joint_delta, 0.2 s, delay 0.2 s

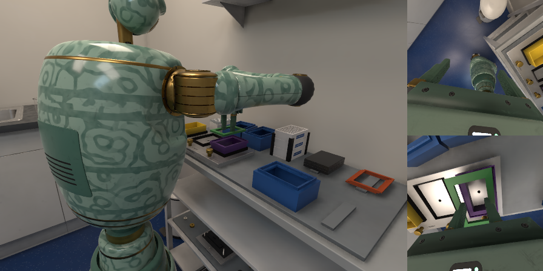R joints 97 40 -86 114 128 -115 132, 439 -152 126, 0 -1 -100, -35 -94 1, 41. L joints 134 75 -109 123 147 -121 106, 380 345 219, 0 0 -100, 29 -96 0, 110. Torso joints 305. Base. Camera -361 -533 400, 80 50 -33, 53 -85 1

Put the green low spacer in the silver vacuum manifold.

R493321497342476508516505 L499500500500499501499500 B500500500
